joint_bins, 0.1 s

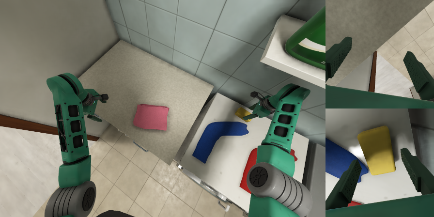R joints 18 39 24 28 146 111 60, 610 -431 899, 1 3 -100, 91 -41 0, 75. L joints 24 -37 77 71 121 146 21, 367 398 974, 0 0 -100, -97 -24 0, 100. Torso joints 355. Base. Camera 254 15 1552, 35 10 -93, 27 -96 0

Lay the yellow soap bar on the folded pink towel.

128 132 121 125 132 121 132 184 128 128 128 128 128 128 128 245 128 128 128 128
